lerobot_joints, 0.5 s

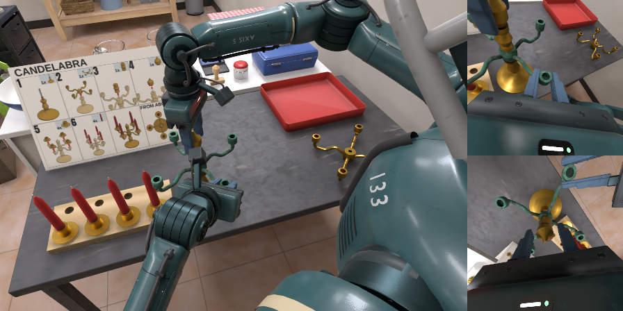R joints 104 4 -97 71 -75 90 33, 490 32 220, 0 -1 -100, -55 84 -1, 49. L joints 31 46 -43 135 57 -59 5, 385 41 161, 38 -72 -57, -88 -47 0, 23. Torso joints 380. Base. Camera 91 284 635, 52 -48 -71, -70 -72 -3
{"right_j1.pos": 104.0, "right_j2.pos": 4.3, "right_j3.pos": -97.1, "right_j4.pos": 71.4, "right_j5.pos": -74.8, "right_j6.pos": 89.5, "right_j7.pos": 32.9, "right_grip.pos": 44, "left_j1.pos": 31.4, "left_j2.pos": 45.8, "left_j3.pos": -42.9, "left_j4.pos": 135.4, "left_j5.pos": 56.6, "left_j6.pos": -58.7, "left_j7.pos": 5.3, "left_grip.pos": 21, "t1.pos": 380.2, "forward.pos": 0.0, "left.pos": 0.0, "turn_left.pos": 0.0}

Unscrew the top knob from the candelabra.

{"right_j1.pos": 104.0, "right_j2.pos": 4.3, "right_j3.pos": -97.0, "right_j4.pos": 71.4, "right_j5.pos": -74.8, "right_j6.pos": 89.5, "right_j7.pos": 32.9, "right_grip.pos": 36, "left_j1.pos": 31.4, "left_j2.pos": 45.8, "left_j3.pos": -42.9, "left_j4.pos": 135.3, "left_j5.pos": 56.7, "left_j6.pos": -58.7, "left_j7.pos": 5.4, "left_grip.pos": 0, "t1.pos": 380.2, "forward.pos": 0.0, "left.pos": 0.0, "turn_left.pos": 0.0}
